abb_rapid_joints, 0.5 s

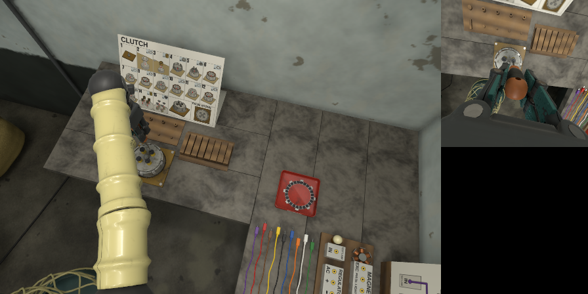R joints 135 30 53 86 -54 -84 -140, 805 -174 277, 3 -3 -100, 2 -100 3, 31. Torso joints 480. Base. Camera 543 -580 1071, 37 17 -91, 41 -91 0
MoveAbsJ [134.6,30.2,52.7,85.8,-54.1,-83.8,-140.0], vmax, fine, tool0;
g_MoveTo 30.9;
Set_torso [479.7];
Set_base [0.0,0.0,0.0];

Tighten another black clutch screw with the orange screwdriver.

MoveAbsJ [134.1,30.3,52.4,86.0,-54.4,-83.2,-140.1], vmax, fine, tool0;
g_MoveTo 0.0;
